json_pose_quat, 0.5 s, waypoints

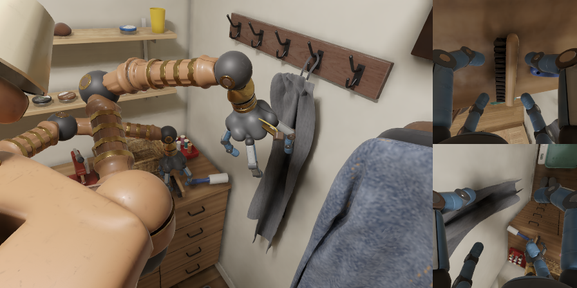R 426 -459 562, 34 -33 -88, 5 94 -34, 131, tips 0 -76 179, 75 0 179, 0 75 179, -76 0 178. L 767 -84 62, 9 -11 -99, 99 -12 10, 96, tips 0 58 179, 58 0 179, 0 -57 179, -58 0 179. Camera -246 -443 1002, 82 14 -55, 22 -97 9
{"right": {"position": [0.426, -0.459, 0.562], "rotation": [0.172, -0.004, 0.970, -0.172], "gripper": 0.131, "thumb": [0.000, -0.076, 0.179], "index": [0.075, 0.000, 0.179], "middle": [0.000, 0.075, 0.179], "ring": [-0.076, 0.000, 0.178]}, "left": {"position": [0.767, -0.084, 0.062], "rotation": [0.070, 0.749, 0.659, -0.003], "gripper": 0.096, "thumb": [0.000, 0.058, 0.179], "index": [0.058, 0.000, 0.179], "middle": [0.000, -0.057, 0.179], "ring": [-0.058, 0.000, 0.179]}}

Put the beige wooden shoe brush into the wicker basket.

{"right": {"position": [0.427, -0.460, 0.562], "gripper": 0.132, "thumb": [0.000, -0.075, 0.179], "index": [0.076, 0.000, 0.179], "middle": [0.000, 0.076, 0.179], "ring": [-0.077, 0.000, 0.178]}, "left": {"position": [0.770, -0.088, 0.031], "rotation": [0.072, 0.748, 0.660, -0.003], "middle": [0.000, -0.058, 0.179]}}
